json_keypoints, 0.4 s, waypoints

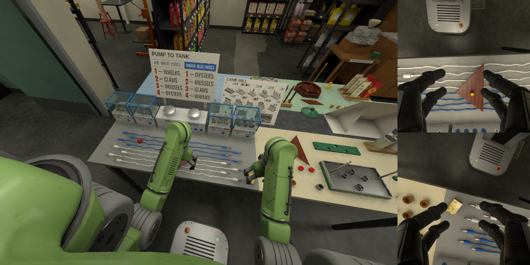R 395 -186 1003, 0 0 -100, -34 94 0, 54, tips 18 -35 147, 18 35 147, -18 35 146, -18 -35 146. L 386 164 1003, 0 0 -100, -1 100 0, 63, tips 18 39 147, 18 -39 147, -18 -39 147, -18 39 147. Base. Camera 101 20 1659, 59 14 -79, 24 -97 0
{"right": {"points": [395.1, -186.4, 1122.7, 408.1, -221.4, 1002.8, 382.6, -151.5, 1002.7], "thumb": [18.0, -35.2, 146.9], "index": [18.4, 35.2, 146.7], "middle": [-18.4, 34.7, 146.4], "ring": [-18.4, -34.6, 146.3]}, "left": {"points": [385.7, 164.3, 1123.1, 385.8, 205.8, 1003.1, 386.6, 123.0, 1003.1], "thumb": [18.2, 39.4, 146.5], "index": [18.4, -39.5, 146.8], "middle": [-18.4, -39.2, 146.9], "ring": [-18.4, 39.3, 147.0]}, "base": [0.0, 0.0, 0.000]}

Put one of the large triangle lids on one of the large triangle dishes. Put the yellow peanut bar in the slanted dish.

{"right": {"points": [403.5, -194.0, 1118.7, 415.8, -228.4, 998.5, 390.4, -158.7, 998.9], "thumb": [18.1, -34.9, 147.0], "index": [18.4, 34.9, 146.6], "middle": [-18.4, 35.0, 146.4], "ring": [-18.4, -34.5, 146.4]}, "left": {"points": [394.2, 156.8, 1121.4, 393.6, 199.0, 1001.6, 394.3, 116.0, 1001.1], "thumb": [18.2, 39.8, 146.5], "index": [18.4, -39.8, 146.8], "middle": [-18.4, -39.1, 147.0], "ring": [-18.4, 39.3, 147.1]}, "base": [27.1, -29.4, 0.072]}
